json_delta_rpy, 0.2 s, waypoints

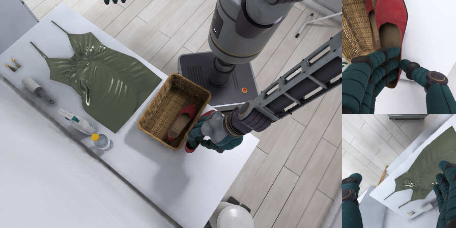R 670 -117 1192, 0 0 -100, 0 100 0, 202, tips 0 -119 232, 37 116 235, 0 116 235, -37 116 235. L 363 646 1009, 32 -1 -95, -67 71 -23, 1, tips 0 16 231, 37 -11 234, 0 -13 234, -37 -15 234. Camera 531 804 1940, -5 -30 -95, -99 13 1

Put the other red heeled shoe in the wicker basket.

{"right": {"position": {"x": 0.3, "y": -0.3, "z": -0.1}, "rotation": {"roll": 0.1, "pitch": -0.1, "yaw": 0.0}, "thumb": {"thumb_x": 0.0, "thumb_y": 0.1, "thumb_z": 0.0}, "index": {"index_x": 0.0, "index_y": -0.1, "index_z": 0.0}, "middle": {"middle_x": 0.0, "middle_y": -0.1, "middle_z": 0.0}, "ring": {"ring_x": 0.0, "ring_y": -0.1, "ring_z": 0.0}}, "left": {"position": {"x": 30.3, "y": -41.6, "z": 9.6}, "rotation": {"roll": -1.4, "pitch": -0.2, "yaw": 0.6}, "thumb": {"thumb_x": 0.0, "thumb_y": -22.8, "thumb_z": -10.9}, "index": {"index_x": 0.0, "index_y": 13.5, "index_z": -5.8}, "middle": {"middle_x": 0.0, "middle_y": 13.9, "middle_z": -5.7}, "ring": {"ring_x": 0.0, "ring_y": 11.2, "ring_z": -4.3}}}
